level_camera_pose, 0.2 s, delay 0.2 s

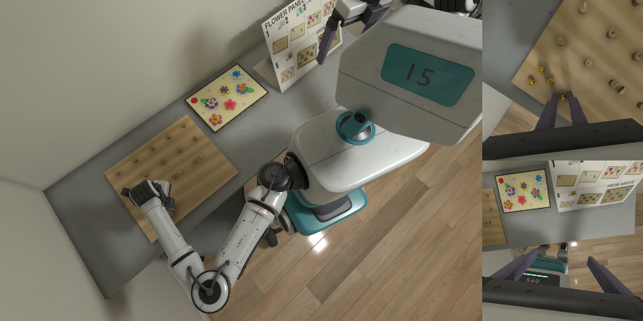R 277 557 546, 0 100 0, 90 0 43, 128. L -273 907 151, 0 100 0, 8 0 100, 26. Base. Camera 930, -2 94 35, 100 2 0
R569639386500600500590500543128 L432727288500600500508500600026 B500500500

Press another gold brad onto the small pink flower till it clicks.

L432726288500600500508500600007
